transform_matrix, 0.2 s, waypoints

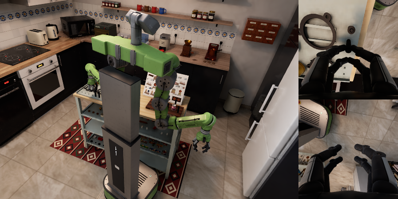R 151 -498 92, -9 -4 -100, 43 -90 0, 31, tips 18 -24 147, 18 23 146, -18 24 147, -18 -24 146. L 178 654 71, 0 0 -100, -93 -36 0, 8, tips 18 12 145, 18 -12 146, -18 -5 145, -18 4 145. Base. Camera -802 -678 1109, 68 46 -58, 59 -81 6
right matrix: 0.898 0.431 -0.089 0.151 0.429 -0.902 -0.042 -0.498 -0.098 0.000 -0.995 0.092; gripper: 0.031; thumb: 0.018 -0.024 0.147; index: 0.018 0.023 0.146; middle: -0.018 0.024 0.147; ring: -0.018 -0.024 0.146
left matrix: 0.356 -0.934 0.001 0.178 -0.934 -0.356 0.000 0.654 0.000 -0.001 -1.000 0.071; gripper: 0.008; thumb: 0.018 0.012 0.145; index: 0.018 -0.012 0.146; middle: -0.018 -0.005 0.145; ring: -0.018 0.004 0.145
base: 0.000 0.000 0.000

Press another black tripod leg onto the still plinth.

right matrix: 0.898 0.431 -0.089 0.151 0.429 -0.902 -0.041 -0.498 -0.098 -0.001 -0.995 0.092; thumb: 0.018 -0.023 0.147
left matrix: 0.356 -0.934 0.000 0.178 -0.934 -0.356 0.000 0.654 0.000 0.000 -1.000 0.092; gripper: 0.000; thumb: 0.018 -0.016 0.128; index: 0.018 0.028 0.119; middle: -0.018 0.032 0.117; ring: -0.018 -0.032 0.117
